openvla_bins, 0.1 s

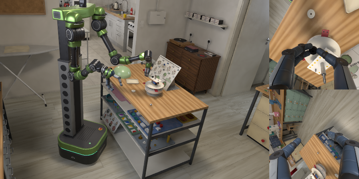R -141 -23 1663, 49 86 12, -80 39 46, 72, tips 0 -45 145, 12 44 147, -12 44 147. L 130 -147 2203, -11 91 41, 39 -34 86, 12, tips 0 14 142, 12 -13 145, -12 -16 146. Base. Camera 1093, 9 -88 -47

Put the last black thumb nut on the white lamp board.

128 128 128 128 128 128 147 128 128 128 128 128 128 128 128 128 147 124 120 129 114 120 0 128 128 128 128 128 128 128 128 128 128 128 128
